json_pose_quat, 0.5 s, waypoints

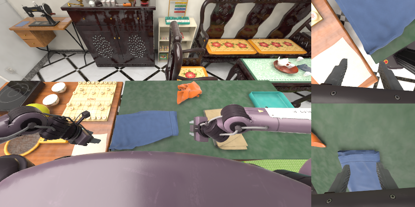R 329 -196 950, 35 10 -93, -93 3 -35, 50. L 258 333 953, 9 -13 -99, -57 -82 6, 60. Base. Head 2 58. Camera 128 -2 1517, 53 2 -85, 4 -100 0
{"right": {"position": [0.329, -0.196, 0.950], "rotation": [0.166, -0.692, 0.697, -0.089], "gripper": 0.050}, "left": {"position": [0.258, 0.333, 0.953], "rotation": [0.050, 0.952, -0.295, 0.065], "gripper": 0.060}, "base": [0.000, 0.000, 0.000], "head": [0.037, 1.004]}

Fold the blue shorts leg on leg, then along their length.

{"right": {"position": [0.327, -0.192, 0.952], "rotation": [0.165, -0.693, 0.695, -0.094]}, "left": {"position": [0.256, 0.337, 0.953], "rotation": [0.052, 0.951, -0.297, 0.066]}, "base": [-0.048, 0.050, -0.038], "head": [0.038, 1.004]}
